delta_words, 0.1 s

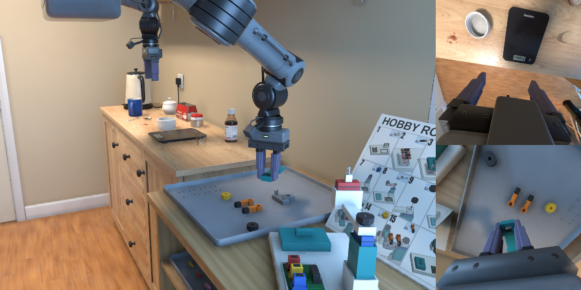R 130 344 982, 1 100 0, -89 0 46, 27. L -279 158 1689, 0 100 0, 42 0 -91, 94. Base. Camera 441, 0 26 97, 100 0 0

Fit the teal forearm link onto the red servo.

R right 19 up 27 near 48 ccw 19 tipleft 1 close 27 L right 0 tipaway 0 B500500500
